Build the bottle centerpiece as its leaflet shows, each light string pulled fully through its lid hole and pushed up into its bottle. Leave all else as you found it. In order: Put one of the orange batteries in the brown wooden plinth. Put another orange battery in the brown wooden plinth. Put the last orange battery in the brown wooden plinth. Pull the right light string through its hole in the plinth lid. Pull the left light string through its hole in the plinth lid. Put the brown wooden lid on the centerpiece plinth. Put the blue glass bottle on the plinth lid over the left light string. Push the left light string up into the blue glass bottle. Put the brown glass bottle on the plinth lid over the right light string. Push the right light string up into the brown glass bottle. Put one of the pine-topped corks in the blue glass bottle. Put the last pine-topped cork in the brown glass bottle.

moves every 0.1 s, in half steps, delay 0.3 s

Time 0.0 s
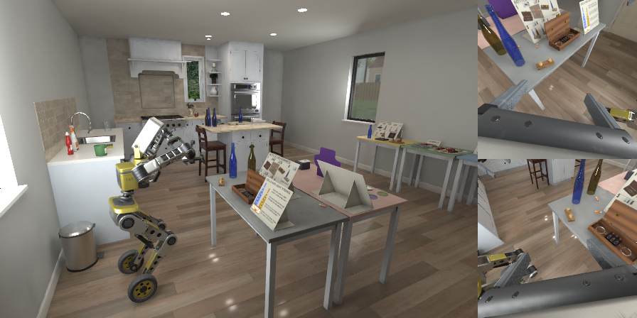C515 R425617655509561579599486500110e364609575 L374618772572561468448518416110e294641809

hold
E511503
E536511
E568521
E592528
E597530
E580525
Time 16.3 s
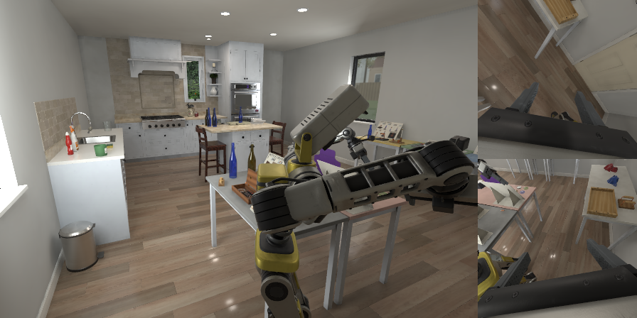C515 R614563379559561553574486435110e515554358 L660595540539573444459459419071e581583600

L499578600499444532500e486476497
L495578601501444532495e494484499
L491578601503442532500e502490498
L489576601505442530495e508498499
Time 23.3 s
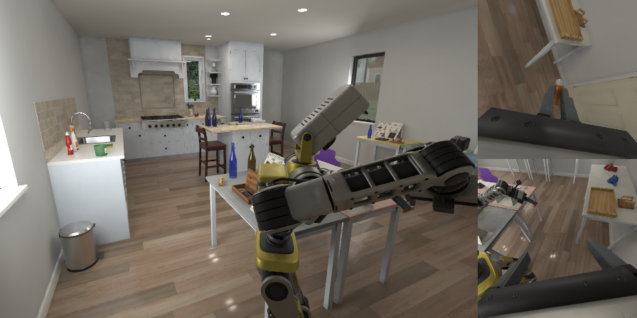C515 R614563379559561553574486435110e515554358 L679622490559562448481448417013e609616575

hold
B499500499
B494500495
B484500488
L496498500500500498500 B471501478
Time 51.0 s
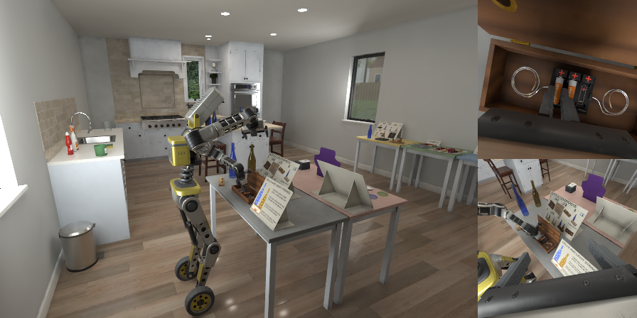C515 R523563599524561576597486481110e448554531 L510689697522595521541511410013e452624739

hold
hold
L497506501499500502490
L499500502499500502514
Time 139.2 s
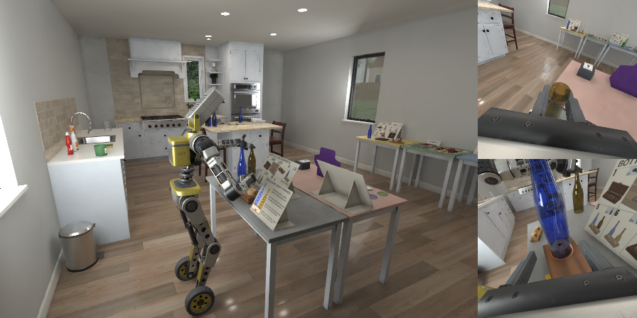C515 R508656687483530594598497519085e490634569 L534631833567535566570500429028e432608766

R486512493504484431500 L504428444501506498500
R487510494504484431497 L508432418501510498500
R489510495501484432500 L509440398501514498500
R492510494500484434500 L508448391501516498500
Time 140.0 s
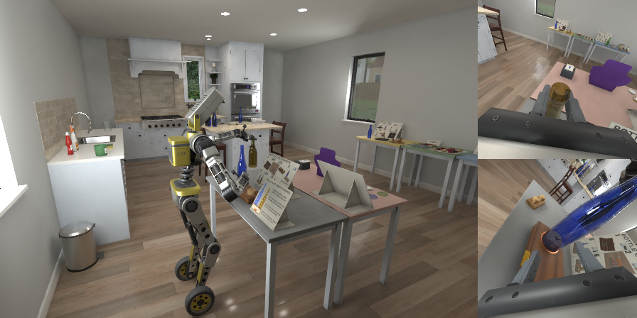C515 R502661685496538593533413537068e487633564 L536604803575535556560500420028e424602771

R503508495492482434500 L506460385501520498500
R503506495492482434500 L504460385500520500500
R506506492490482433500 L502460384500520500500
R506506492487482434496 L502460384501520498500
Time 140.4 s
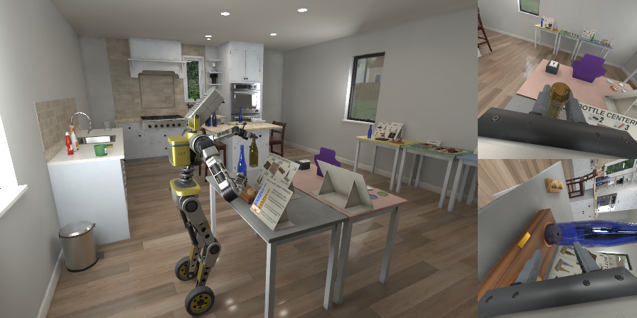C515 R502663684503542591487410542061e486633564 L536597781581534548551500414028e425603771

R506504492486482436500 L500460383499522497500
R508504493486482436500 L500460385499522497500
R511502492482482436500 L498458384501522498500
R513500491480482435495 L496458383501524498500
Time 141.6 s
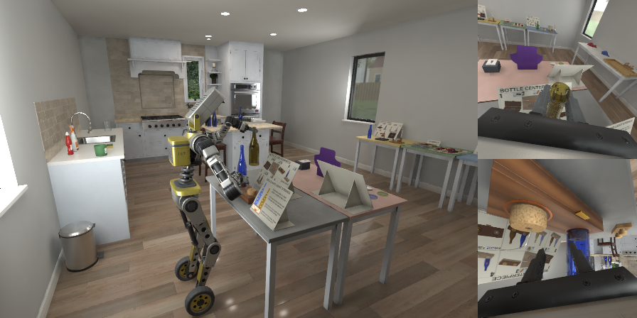C515 R510664678537552577409534521047e490630563 L532570702594535499499500400028e455592756

R523490484465482443500 L485486397500524500500e540490453
R523490484464482445503 L485500415500520500500
R525488485461482446500 L492504452501512498500
R527488486459484447495 L498500486
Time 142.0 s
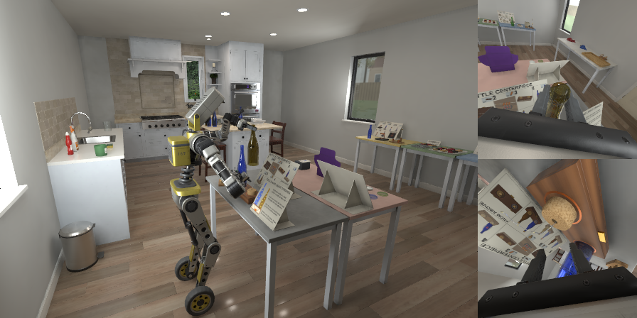C515 R515662674550552570432573494047e495627564 L528564677592535480479500402028e466587746

R531490486456484448500 L499498502500502500500
R534492489455484450500e528482520
R540500499462488460500
R542506509470492470500
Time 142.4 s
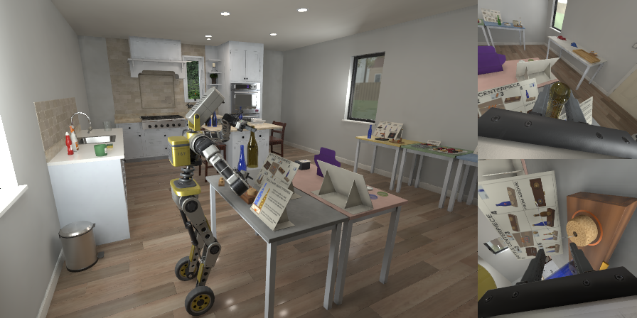C515 R521659671562550560468586461045e499624567 L527565671591534475473501404028e467587743

R527508508484496483500
hold
R500498500500500500500 L498498499
R498498499
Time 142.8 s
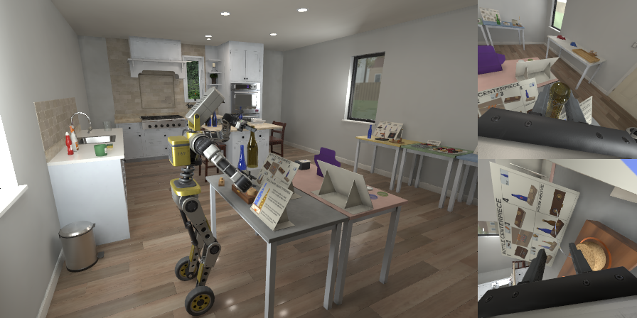C515 R529660671569548553491579440045e504623572 L527565671590534475473500404028e467587743

R504502502500500500497
R519514516
R535526528500500500476
R537526529
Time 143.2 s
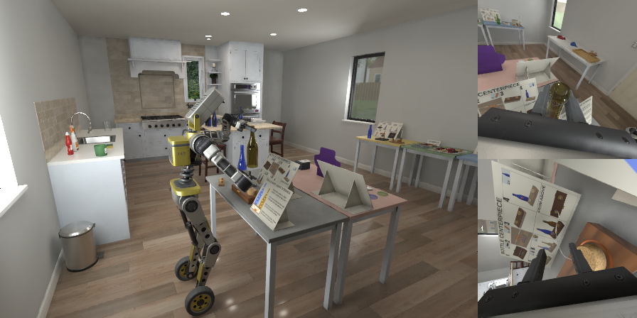C515 R529660671569548553491579440044e504623572 L527565671591534475473500404028e467587743

R528520524
R514512513
R505504503
hold
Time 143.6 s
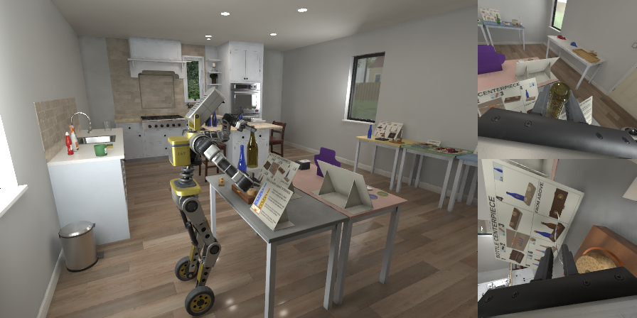C515 R537665677569548553491579440018e505624577 L527565671591534475473500404028e467587743

R500500500500500500482
hold
hold
hold
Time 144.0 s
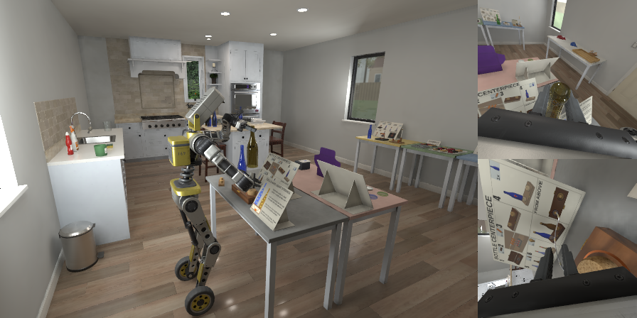C515 R537666678569548553491579440018e505625578 L527565671591534475473500404028e467587743

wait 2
R498492499499498493500
R496486498497496483500
R495480497497494474500
R493472497497492465500
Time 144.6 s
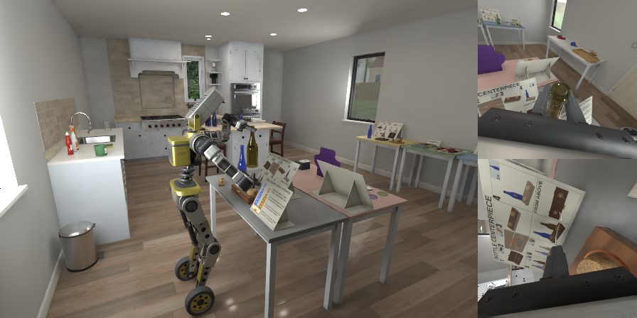C515 R537665678570547554493579440000e505625578 L527565671591534475473500404028e467587743

R488468497495488455500
R486466496491486449500
R486468496493488446500e497500496
R486472498493488446500
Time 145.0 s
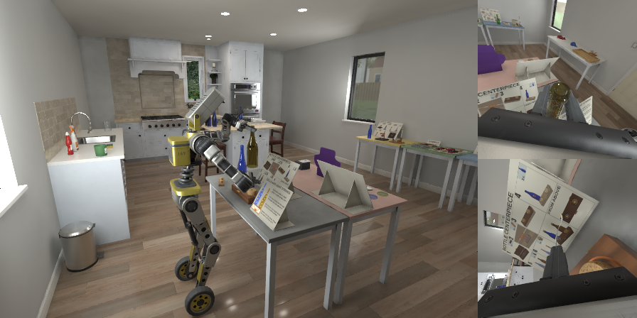C515 R536660677576533556513577437000e504625577 L527565671591534475473500404028e467587743

R485476499493486446500
R483482499494486444500
R481488498494486444500
R479492497493486446500
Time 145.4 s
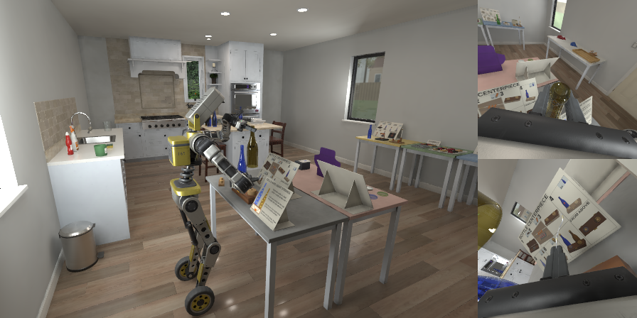C515 R533654677578506563548559435000e503626576 L527565671591534475473500404028e467587743

R479496497493486446500
R479500497493486446500
R480504499494488453500e509500513
R483508499494490462500e508500515
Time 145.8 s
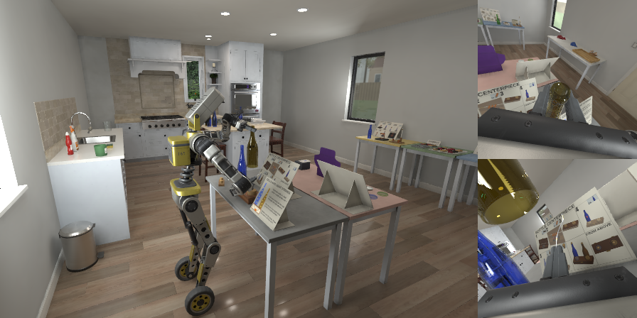C515 R528651676565476572576525440000e502627576 L527565671591534475473500404028e467587743

R487506498496494471500
R492504498498496481500
R496502500499498488500
hold
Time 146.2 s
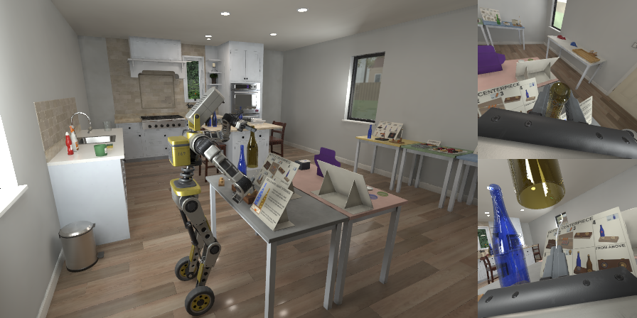C515 R524653676550462578584497445000e503627578 L527565671591534475473500404028e467587743

hold
hold
R497490501
R494478499 L500500500
R494464499
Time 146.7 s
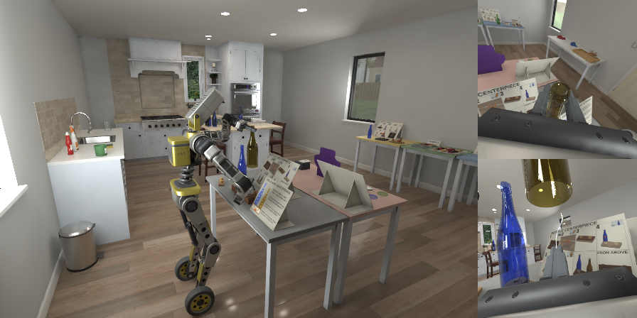C515 R524653676547460579584493446000e504627579 L527565671591534475473500404028e467587743

R496454500502498501500 L500502500
R500450500503496504500
R504452500503496508500
R505462498505496509500 L497500501498500499500
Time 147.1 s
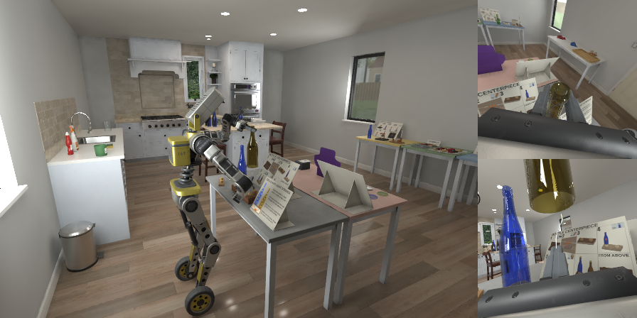C515 R523647676547461579584493446000e504624575 L527565671591534475473500404028e467588743

R505472498504498506540
R502486501503498504540
R500494500502498501540
R500500500500500500535
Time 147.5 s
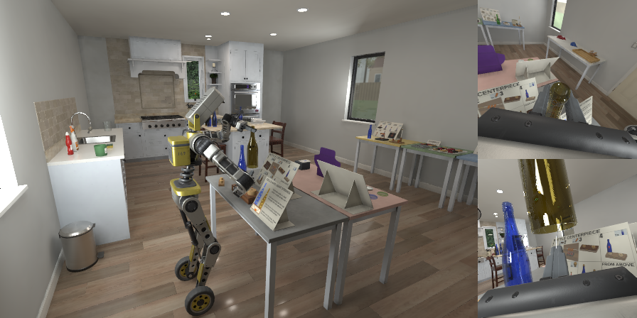C515 R523639675547461579586498448000e506621572 L527566671591534475473500404028e467588743

hold
hold
hold
hold
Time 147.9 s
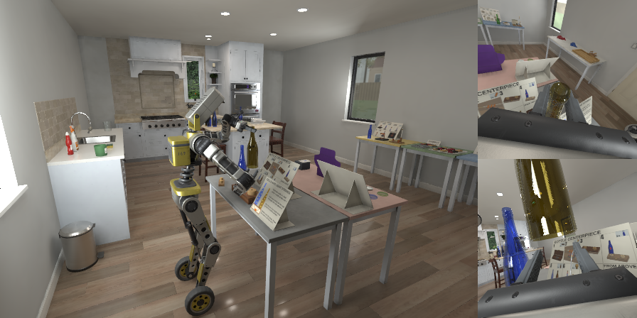C515 R524637676547461579586500449070e506620571 L527566671591534475473500404028e467588743

R500504500497500501500
R503526504481500511500e505488494
R505550509464500520500
R506558510455500525500
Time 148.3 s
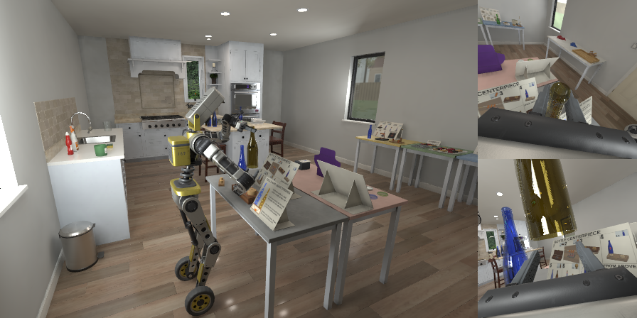C515 R524637676547461579586500449070e506620571 L527566671591534475473500404028e467588743

R505562509454500527500
R503562508455500525500
R502556505458500524500
R501534503474500517500
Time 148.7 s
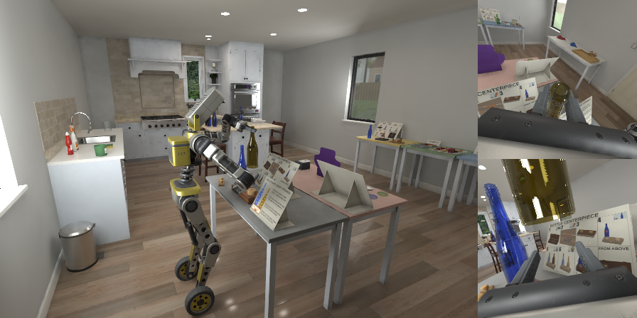C515 R525648677551491585586500448070e507616568 L527566671591534475473500404028e467588743

hold
hold
hold
hold
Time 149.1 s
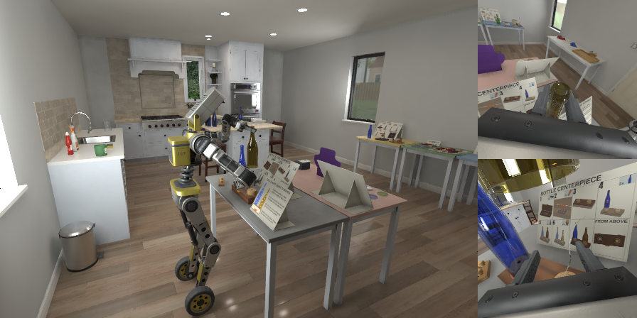C515 R525657678551519584586500448070e508614569 L527566671591534475473500404028e467588743

hold
hold
hold
hold
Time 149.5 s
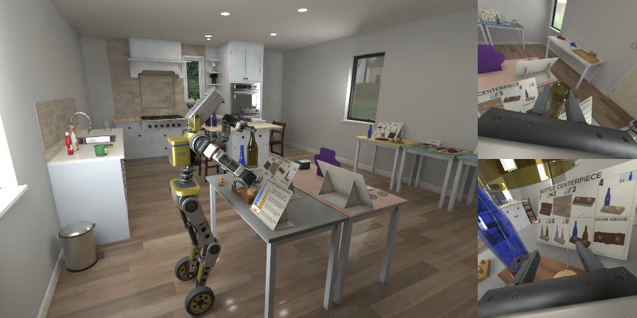C515 R525657678551519584586500448070e508614569 L527566671591534475473500404028e467588743

hold
hold
hold
hold
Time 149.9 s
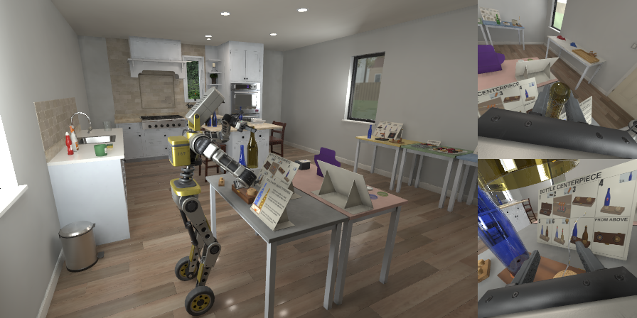C515 R525657678551519584586500448070e508614569 L527566671591534475473500404028e467588743

hold
hold
hold
hold
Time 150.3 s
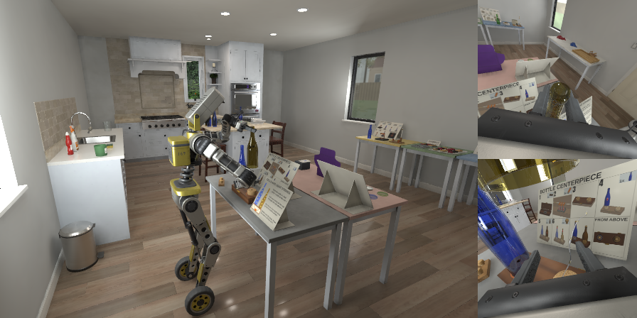C515 R525657678551519584586500448070e508614569 L527566671591534475473500404028e467588743

L500476500
R501500498497500501492 L500452500
R505502494490500515500e512474497 L499440497500500500500
R511502492484500530492 L499446497
R513500491481500535500 L498466499
R510502489478500536491
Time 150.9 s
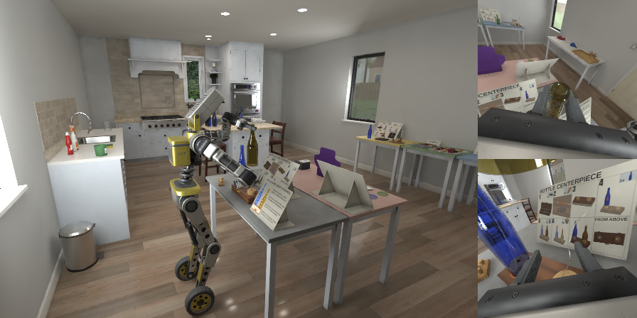C515 R526657678551520584586500448062e509613569 L527561671590534475473500404028e468585743

R509500491478502536500
R507500490481502535500
R505500494487500523500
L500498500
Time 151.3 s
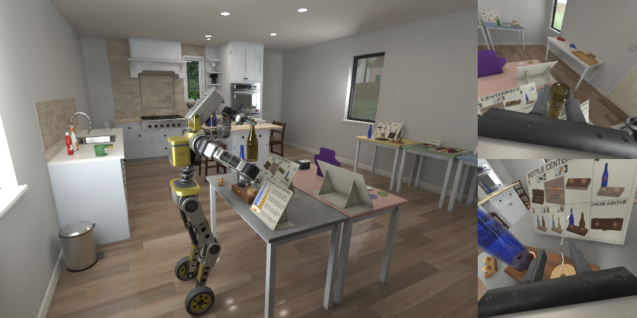C515 R528658676541546579583516447045e515599568 L527554671591534475473500404028e469579741

hold
hold
R500500500500502500460
R500500500500502500460
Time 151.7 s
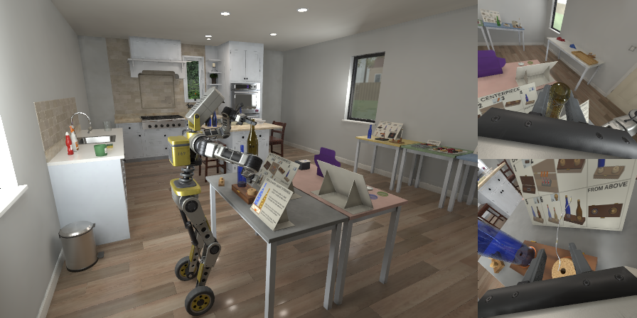C515 R529657675535557575580523445045e517594570 L527554671591534475473500404028e469579741

R498500499500500500476
hold
hold
hold
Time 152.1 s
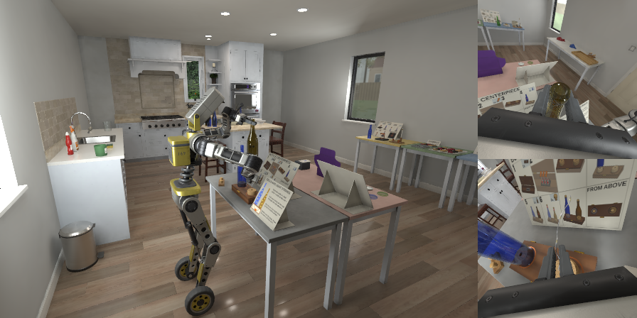C515 R529658675535557574580523444000e517594570 L527554671591534475473500404028e469579741

hold
R500494500505500494500
R499488502510498487500
R498484504514498480500
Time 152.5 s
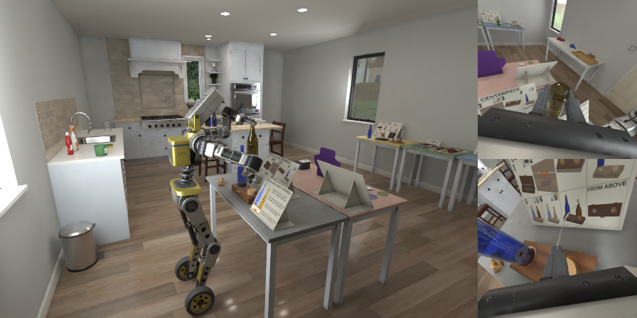C515 R529658675535557575580523445000e517594570 L527554671591534475473500404028e469579741

R496478503519498474500
R495474502525498466500
R495474502528498460500
R494478504531496459500e471550491
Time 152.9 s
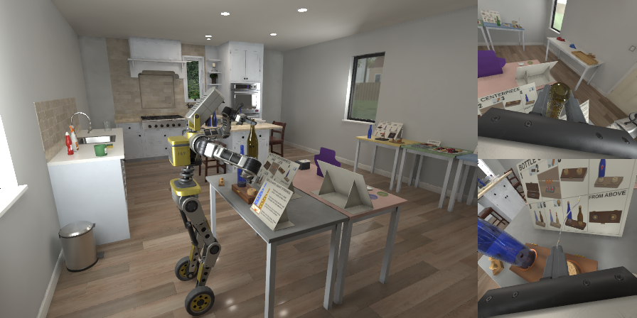C515 R529655675539548578582519447000e514598567 L527554671590534475473500404028e469579741

R494484504531496457500e476546500
R490490502530496455500e480546510
R488496501530496455500e486544520
R487502500531496457500e492544531
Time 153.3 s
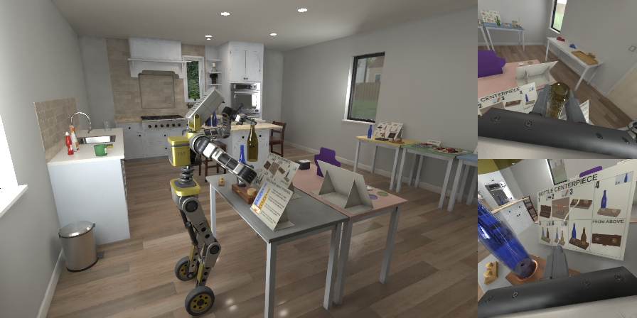C515 R528650676547520586587505451000e508609563 L527554671590534475473500404028e469579741

R487508500531496459500
R487512500526496464500
R489514499522496468500
R492512498516498476500
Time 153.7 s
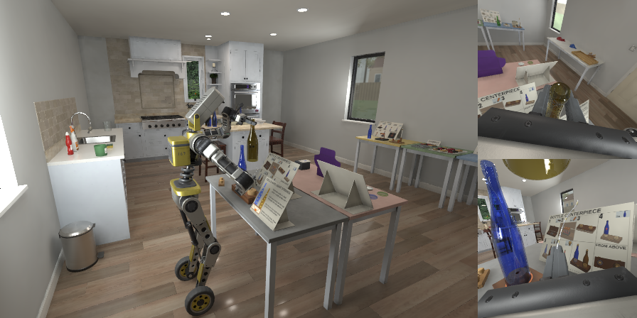C515 R526650676546484587587487452000e504619567 L527554671590534475473500404028e469579741

R494508499511500485500
R497504501506500492500
hold
hold
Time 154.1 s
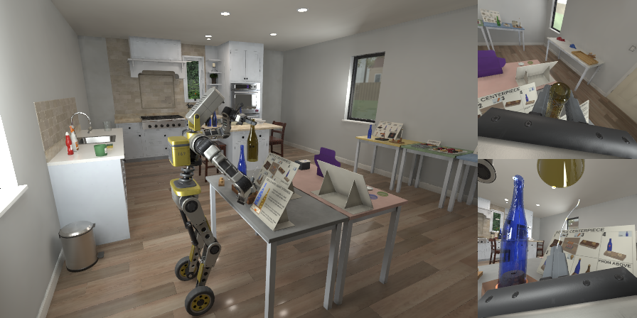C515 R523653676536459584583474451000e503627577 L527554671591534475473500404028e469579741

hold
R497496501 L507502499
R492492503 L515506496
R490486502 L520514492
